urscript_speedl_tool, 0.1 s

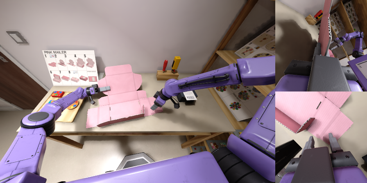R 116 538 331, -29 95 9, 50 8 86, 52. L -223 525 475, 98 -4 22, 12 -71 -69, 7. Base. Camera 618, 0 77 64, 100 0 0

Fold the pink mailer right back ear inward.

speedl(in_tool([0.042, 0.051, 0.006, 0.31, 0.49, 0.39]), a=5) # right
rq_move(115) # right
speedl(in_tool([0.008, 0.008, -0.001, -0.04, 0.03, 0.00]), a=5) # left
rq_move(254) # left
set_base([0.000, 0.000, 0.00])
